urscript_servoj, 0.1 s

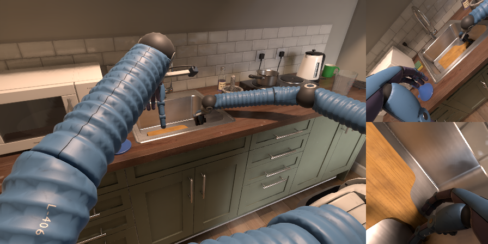R joints 98 9 -101 66 -119 67 -115, 940 84 24, -5 -10 -99, 100 0 -5, 60, tips 15 4 144, 24 79 142, 6 79 142, -9 31 71. L joints 24 105 13 125 97 -75 38, 518 477 403, 0 0 -100, -100 0 0, 116, tips 15 27 139, 23 -111 142, 6 -111 142, -11 -112 137. Torso joints 241. Camera -56 623 711, 80 -33 -49, -38 -92 -1
servoj([1.7141, 0.1500, -1.7654, 1.1531, -2.0812, 1.1773, -2.0120]) # right
rq_move(124) # right
set_thumb([0.015, 0.004, 0.144]) # right
set_index([0.024, 0.079, 0.142]) # right
set_middle([0.006, 0.079, 0.142]) # right
set_ring([-0.009, 0.031, 0.071]) # right
servoj([0.4274, 1.8347, 0.2264, 2.1800, 1.6930, -1.3126, 0.6686]) # left
rq_move(0) # left
set_thumb([0.015, 0.027, 0.139]) # left
set_index([0.023, -0.111, 0.142]) # left
set_middle([0.006, -0.111, 0.142]) # left
set_ring([-0.011, -0.112, 0.137]) # left
set_torso([0.241])

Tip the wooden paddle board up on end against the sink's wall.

servoj([1.7093, 0.1493, -1.7683, 1.1505, -2.0853, 1.1721, -2.0099]) # right
set_ring([-0.009, 0.031, 0.070]) # right
